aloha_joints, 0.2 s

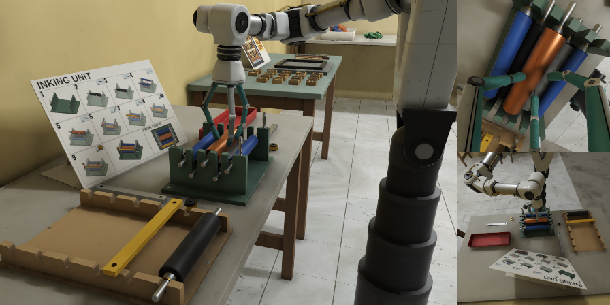R joints 69 43 -73 112 -107 96 69, 443 -109 113, 4 0 -100, -100 7 -4, 46, tips 0 -23 200, 25 20 200, -29 18 201. Torso joints 372. Camera 179 836 457, 24 -90 -37, -97 -26 0
[1.203, 0.748, -1.275, 1.946, -1.875, 1.677, 1.206, 0.27, 0.000, -0.023, 0.200, 0.025, 0.020, 0.200, -0.029, 0.018, 0.201, 0.372]

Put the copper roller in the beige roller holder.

[1.196, 0.749, -1.279, 1.947, -1.874, 1.675, 1.206, 0.17, 0.000, -0.027, 0.201, 0.015, 0.006, 0.196, -0.015, 0.007, 0.198, 0.372]
